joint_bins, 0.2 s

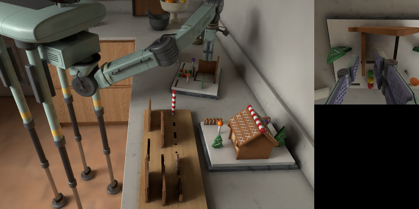R joints -21 114 -85 62 -71 105 70, 576 492 134, 1 0 -100, 29 -96 0, 28. Torso joints 619. Base. Camera 977 -648 682, -43 69 -59, 85 53 0

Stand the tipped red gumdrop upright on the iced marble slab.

150 133 139 170 137 124 151 59 128 128 128 128
